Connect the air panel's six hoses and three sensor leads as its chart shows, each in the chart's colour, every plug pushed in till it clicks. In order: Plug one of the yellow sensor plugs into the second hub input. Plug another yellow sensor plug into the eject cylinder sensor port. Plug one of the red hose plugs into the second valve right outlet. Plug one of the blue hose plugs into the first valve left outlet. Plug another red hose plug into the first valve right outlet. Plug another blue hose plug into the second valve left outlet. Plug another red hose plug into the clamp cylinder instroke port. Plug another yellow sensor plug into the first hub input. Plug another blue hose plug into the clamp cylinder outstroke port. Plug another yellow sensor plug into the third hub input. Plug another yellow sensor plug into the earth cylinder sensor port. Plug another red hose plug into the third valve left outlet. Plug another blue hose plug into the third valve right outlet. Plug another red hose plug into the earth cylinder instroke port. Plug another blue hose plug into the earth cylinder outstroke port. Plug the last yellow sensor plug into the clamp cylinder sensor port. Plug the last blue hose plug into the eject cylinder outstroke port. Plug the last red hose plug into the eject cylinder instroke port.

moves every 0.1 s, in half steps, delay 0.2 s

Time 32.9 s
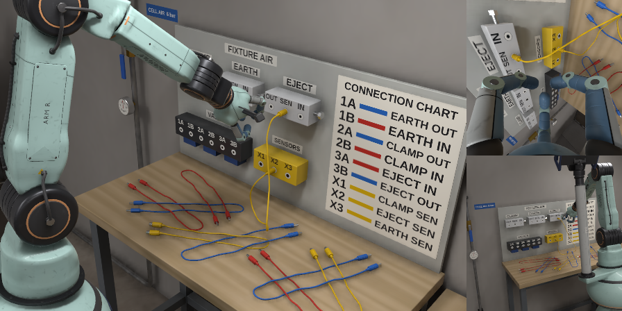C526 R500635561550568554421561496021t500482633i516510633m484510632e418542480

R427578511466530488500
R440582522471540496500
R451576530480552501500
R462572533484560502500
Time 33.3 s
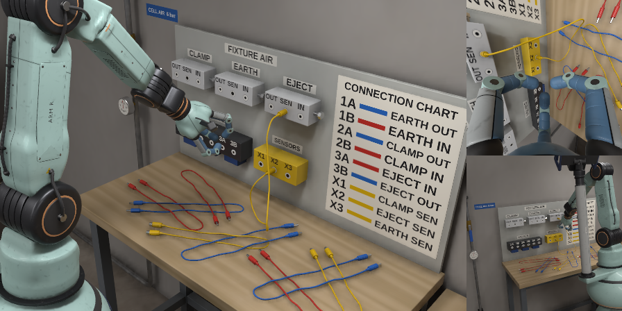C526 R488648562563572529425566501021t500482633i516510633m484510632e421543488

R470566536486562504500
R479566537488564504500
R484566536488564502500
R489568538490566503500
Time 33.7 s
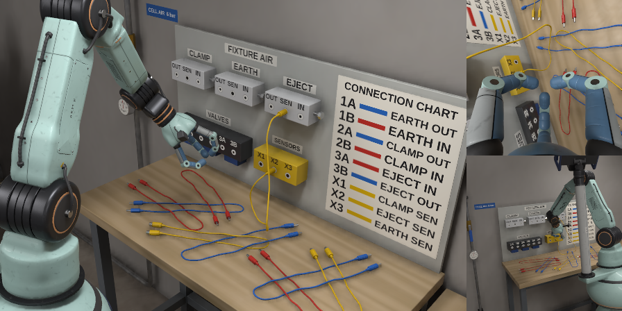C526 R480665570565574485432566532021t500482633i516510633m484510632e426555515

R493570539492568503500
R499574540495566505500
R503578542497566504500
R512582545499564506500
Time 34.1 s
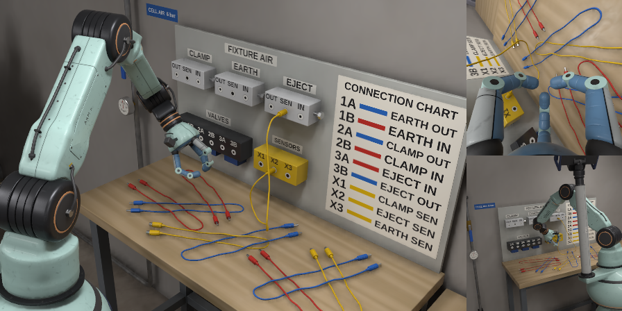C526 R478679576550574455450567555021t500482633i516510633m484510632e431577539

R520588546501562508500
R527592535505550507500
R529590522507536505500
R521558509504518501500
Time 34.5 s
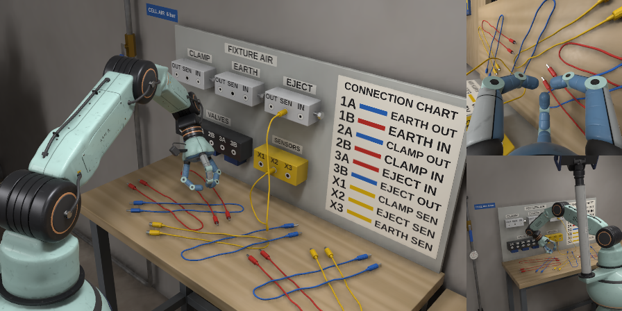C526 R481697585522576438475565571021t500482633i516510633m484510632e441607552

R510520503504504499500
hold
R500498502502500500500
hold
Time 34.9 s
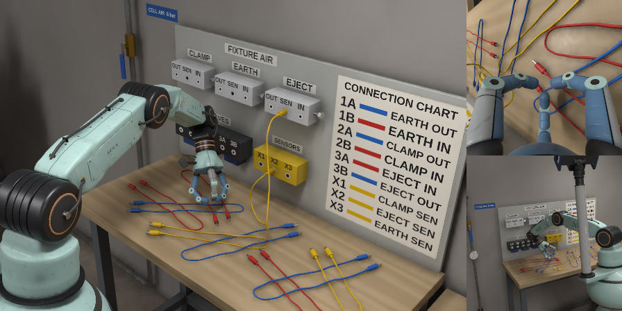C526 R483705586516577439480563575021t500482633i516510633m484510632e444616553

hold
R502514482
R500528466500502500500
R501532464
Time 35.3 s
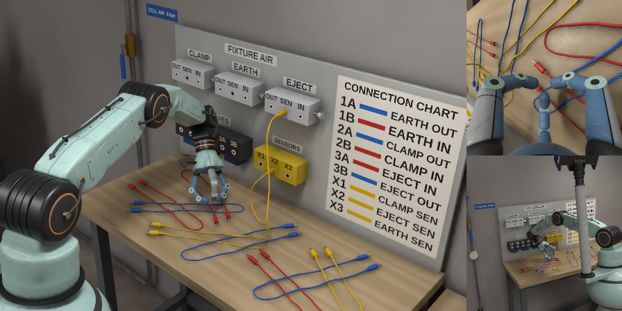C526 R483706584516577438481563575021t500482633i516510633m484510632e445616553

R502530471
R502526484
R501522490
R501514496
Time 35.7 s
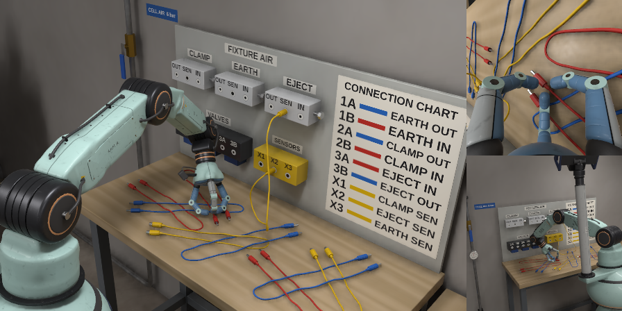C526 R483713578515577439481563575020t500482633i516510633m485509632e446614552

hold
Rt500505500i496498500m503499502
hold
Rt500505500i495499500m503499501
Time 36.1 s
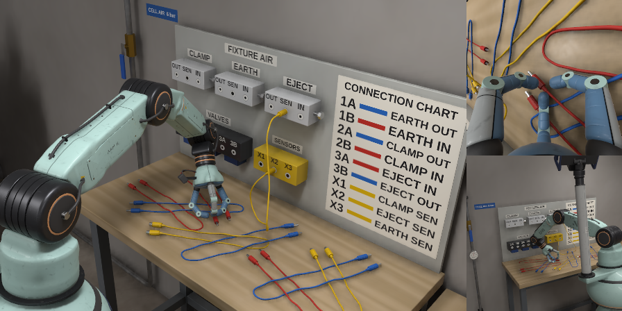C526 R483713579515578439481563576017t500484633i515508633m485507632e446614552

Rt500505500i495499500m504499501
R499506494t500504500i495499500m505499500
Rt500505500i495498500
Rt500499500i496498500m501502500
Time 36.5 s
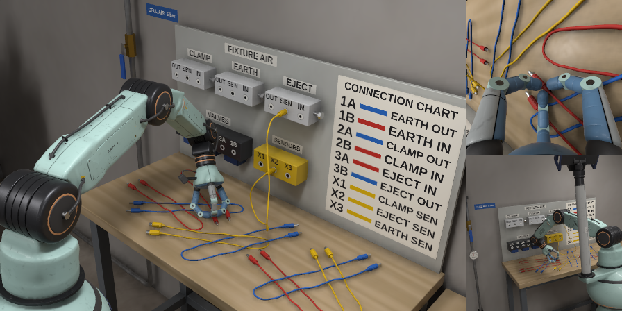C526 R483714578516578439482563576008t500489633i510506633m487505633e446614552

Ri496497500
Ri496497500
Rt500502499i498499498m504500499
R500502498t500506497i495498495m507499496
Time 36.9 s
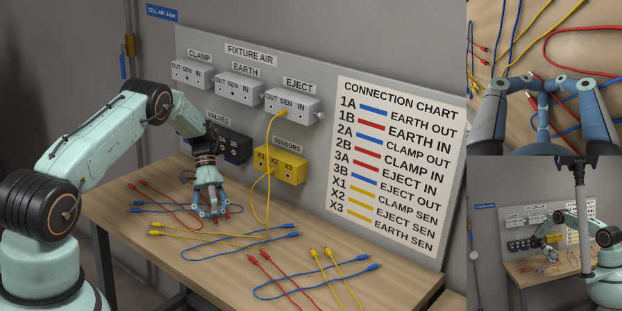C526 R483714578515578439482563575006t500488633i507504633m487505632e446614552

Ri495498494m508498496
R500498498t500506497i494497494m509497495
R500492498i493496494
R500478498t500505497i492496493m510496494
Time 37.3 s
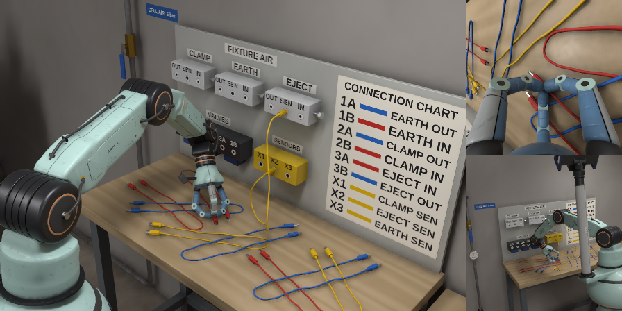C526 R483713578515578439482563575003t500492631i507504633m488505632e446614551

R500458500i491495493m509496494
R500458500
R500478500t500504498
R500496500
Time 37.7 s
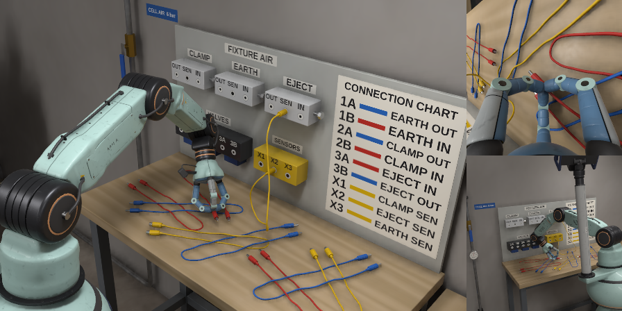C526 R483706578515577439481563575002t500493630i507503632m489504632e446609550

hold
hold
R489462511496480499500
R477426525490458499500
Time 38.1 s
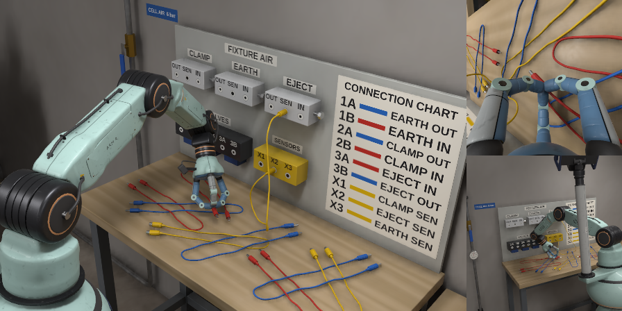C526 R483706578515577438481563575001t500493631i507503632m489504632e446609550

R462424535486438498500
R456446538484426498500
R455462540484420498500
R456470538483420496500
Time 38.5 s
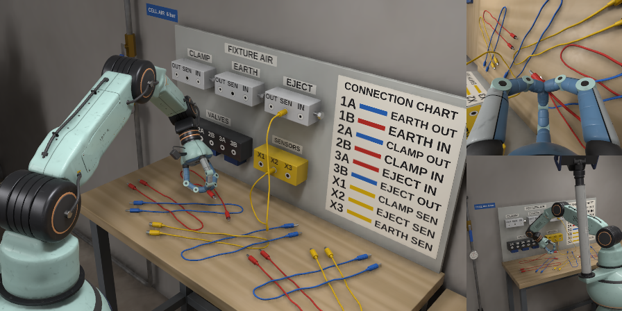C526 R477692585541572444454570555001t500493631i507503632m489504632e434597551

R458478538483420496500
R459482540484418498500
R463486543482418498500
R467488545484418498500
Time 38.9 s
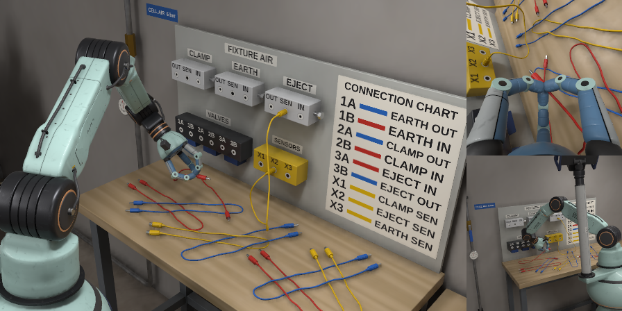C526 R468686595572564474434575504001t500493631i507503632m490504632e421587548

R472490550484420498500
R479492555484420498500
R490492562486424498500
R502492566488432500500
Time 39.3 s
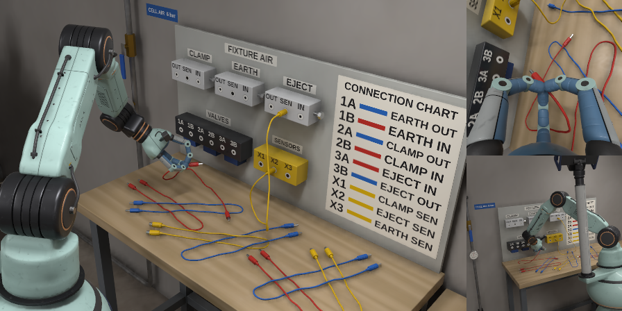C526 R463684606578562507445574462001t500493631i507503632m490504632e416579544

R519494568490448499500m509497494
R530496565494464501500
R538498558498480500500
R540498545
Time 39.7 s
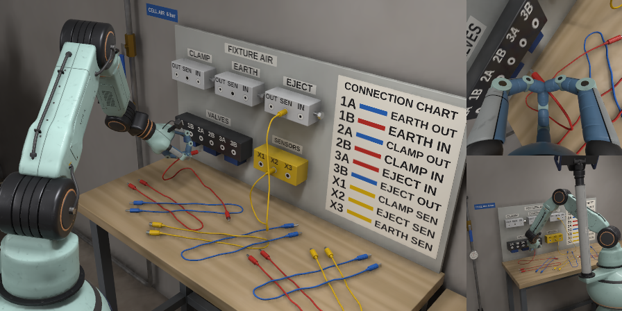C526 R466683621570564532466570437001t500493631i507503632m490504632e420578543

R528498527
hold
hold
R500500500
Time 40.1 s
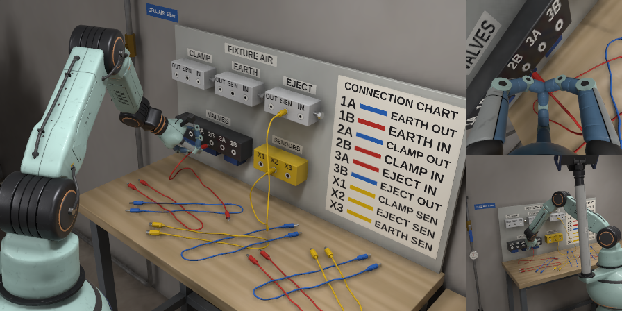C526 R471682627569564534467570436001t500493631i507504632m490504632e423581544

hold
R506498503502494500500
R509496505502488498500
R506498503
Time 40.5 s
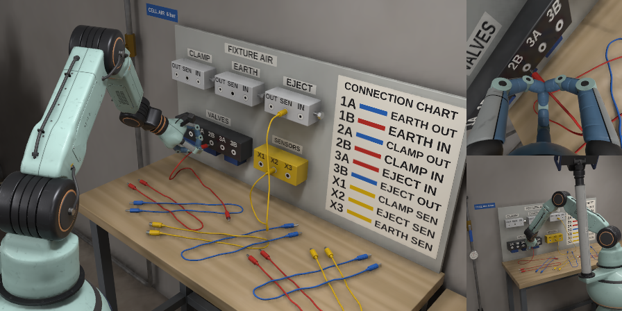C526 R472682628568563537470571436001t500493631i507504632m490504632e423581544

hold
hold
hold
R502500502
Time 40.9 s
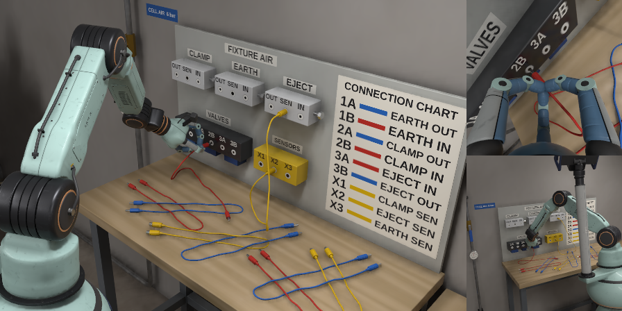C526 R472682628568562539472571435001t500493631i507504632m490504632e424580544

R503502506
R503506508
R505506507
R505502505
R507500507
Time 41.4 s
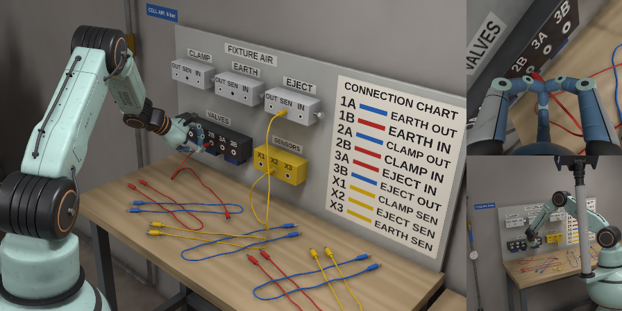C526 R473683629568563538471571435001t500493630i507504632m490504632e424582544

hold
hold
hold
R502500500
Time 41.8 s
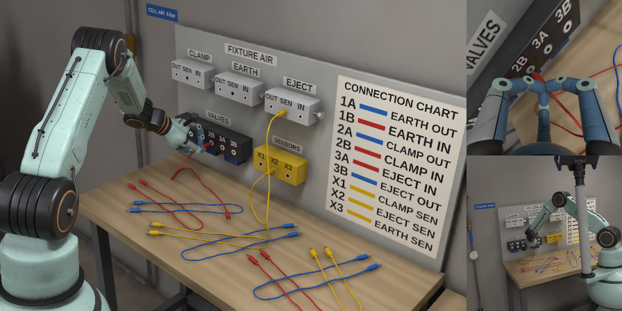C526 R473683630568563539471571435001t500493630i507504632m490505632e424582545

R497498494
R497494492
R497492494
R500494498
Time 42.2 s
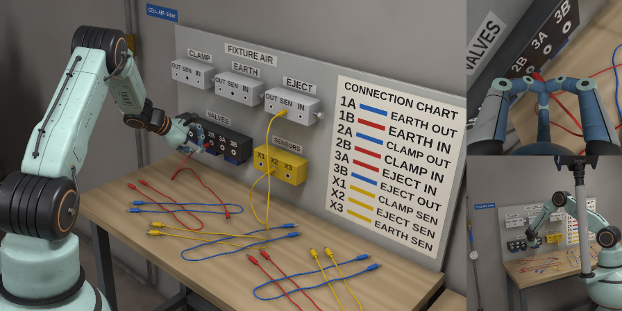C526 R473682629568562539472571435001t500493630i507504632m490504632e424581544

R502500502
R505506505t500504498
R505508507
R505504507
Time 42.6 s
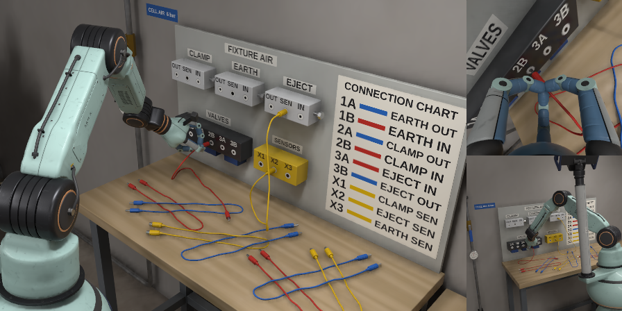C526 R473682629568562539472571435001t500493631i507504632m490504632e424581544

R505500505
Rm509496494
hold
hold
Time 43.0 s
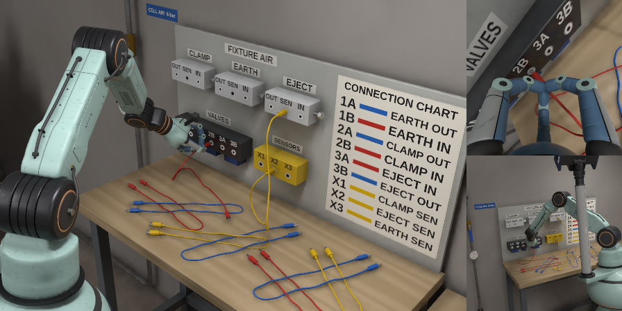C526 R474682630568562539472571435001t500493631i507504632m490504632e424582544

R505500505
R507500507
R511500511
R514502512
R514500514
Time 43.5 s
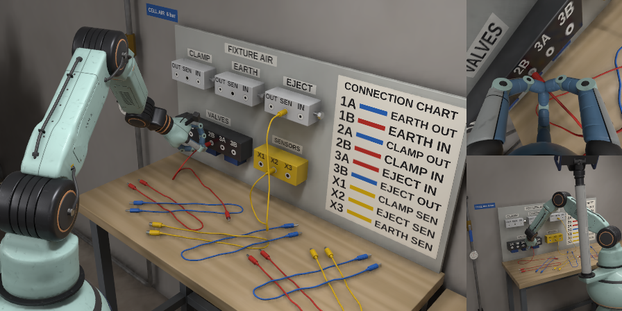C526 R474682631568563539472571435001t500494630i507504632m490505632e425582545

R514500516
R516502516
R516500516
R516500516
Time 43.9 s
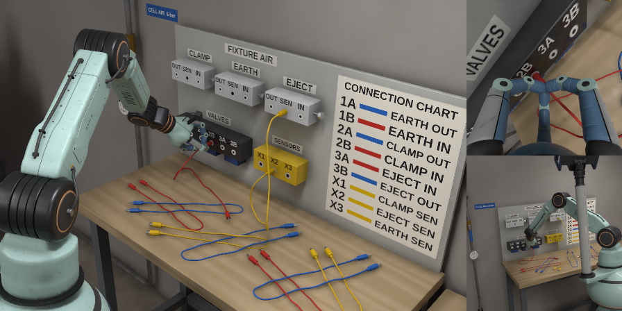C526 R476682632568563538471571435001t500495629i507506632m490506632e426584546

R516500516
R516502516
R514502514
R507502505
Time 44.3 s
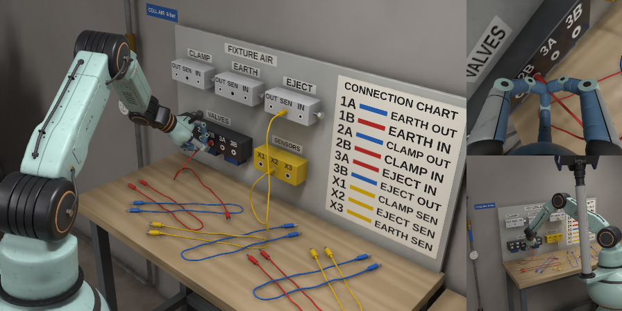C526 R476682633568563538471571435002t500496629i508508632m490508631e426584546

R500502498
R495502495
R495500493
R495500493
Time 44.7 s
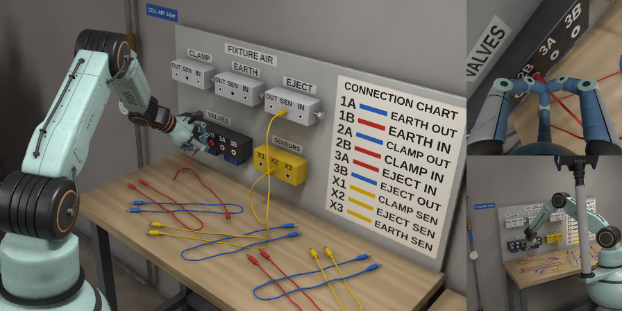C526 R476682632568562539472571435001t500494630i508505633m490506632e425583545

hold
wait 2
Rt500503498i491496493m508497494
R498500498t500497500i498500497m503500497
Rt500491502i506504499m497504499
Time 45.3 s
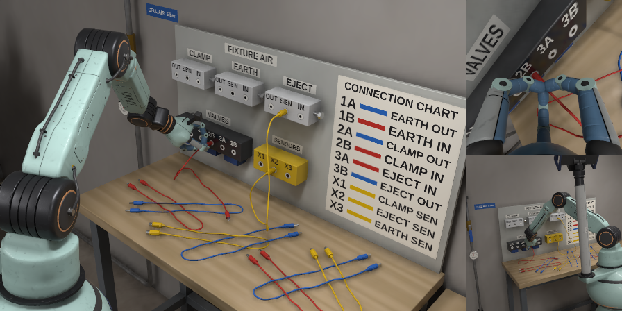C526 R475682632568562539472571435001t500493631i507504633m490504633e425583545

Rt500489502i508506500m494505500
Ri509506501m493506501
Ri506503501m495503501
Ri502501500m498501500
hold
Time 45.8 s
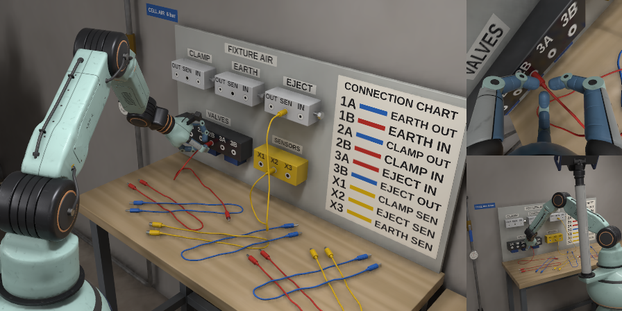C526 R475682631568562539472571435020t500482633i516509633m484509633e425583545

R487490490
R464472472502502502500
R449464462509514509500
R446468459518534518500
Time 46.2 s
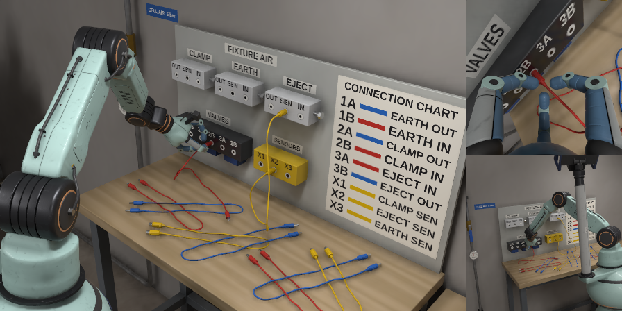C526 R472680629568562539471571436021t500482633i516509632m484509632e423579543

R451480462526550527500
R460490469530560530500
R468496474532568532500
R473500477534574532500
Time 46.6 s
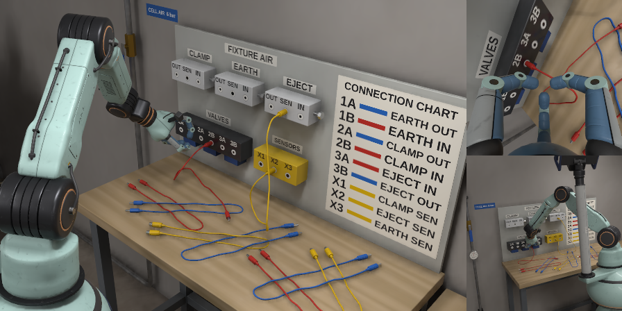C526 R460675620567569526438572470021t500482633i516509632m484509632e418573539

R475504479532576532500
R479508480530576530500
R482510484528576529500
R484510486526576529500
